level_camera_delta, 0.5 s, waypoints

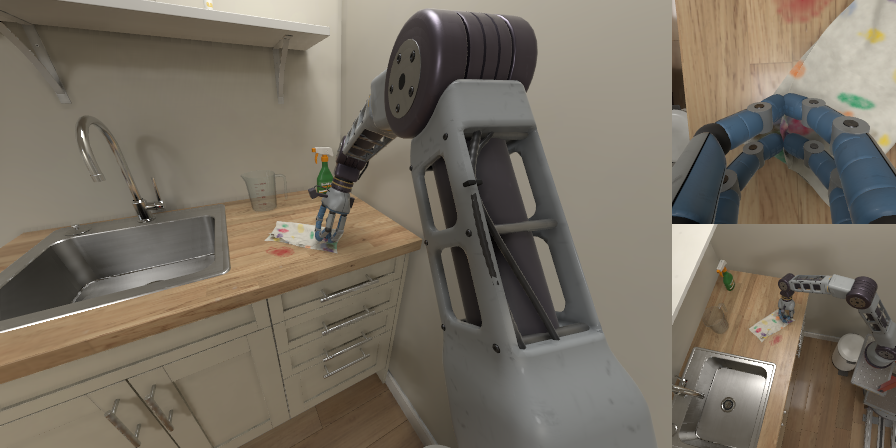R -33 350 581, -31 94 -15, -41 1 91, 0, tips 18 -4 147, 18 5 148, -18 7 147, -18 -8 148. Base. Head -14 28. Camera 1294, 0 47 88, 100 0 0

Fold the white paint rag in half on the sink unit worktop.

R500505499501499500501t500510492i500479486m500480487r500521487 B500500500 E500500
